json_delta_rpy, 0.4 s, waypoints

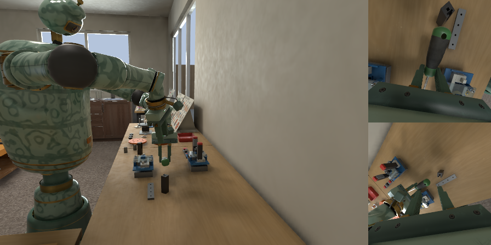R 463 -163 1005, 15 28 -95, -33 -89 -32, 40. L 471 -23 862, 0 -18 -98, -100 -4 0, 26. Base. Camera 454 -958 1216, 11 97 -20, 99 -11 1

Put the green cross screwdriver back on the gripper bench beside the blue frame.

{"right": {"position": {"x": 5.8, "y": -25.1, "z": -78.7}, "rotation": {"roll": -11.2, "pitch": 5.9, "yaw": -10.3}}, "left": {"position": {"x": 1.1, "y": 1.3, "z": -64.5}, "rotation": {"roll": 10.4, "pitch": 0.1, "yaw": 1.0}, "grip": 0.15}, "base": {"forward": 0.2, "left": 0.0, "turn_left": 0.0}}
